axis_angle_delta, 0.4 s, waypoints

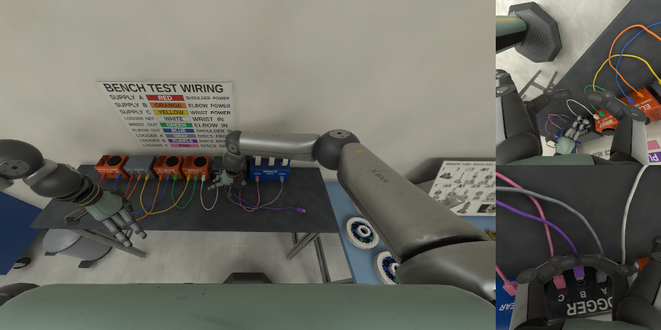R 538 76 32, 13 10 -99, 2 99 10, 0, tips 0 -11 128, 23 103 128, 0 6 130, -23 88 140. L 347 389 163, 5 -17 -98, 82 56 -6, 19, tips 0 19 129, 23 -101 131, 0 -17 130, -23 -102 129. Base. Head 0 51. Camera 130 3 702, 63 0 -78, 0 -100 0

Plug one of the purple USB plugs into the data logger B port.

right position: 2.0 0.2 0.2; rotation: -0.01 0.98 0.22 1.5; thumb: 0.0 0.8 -0.5; index: 0.0 0.0 0.0; middle: 0.0 -1.3 -0.8; ring: 0.0 0.5 -0.4
left position: 0.0 -0.1 0.0; rotation: 0.98 -0.16 -0.13 0.2; gripper: 1.9; thumb: 0.0 0.1 0.1; index: 0.0 -0.3 -0.3; middle: 0.0 0.0 0.0; ring: 0.0 0.0 0.0
base: 0.0 -0.1 0.0
head: 0.1 -0.1
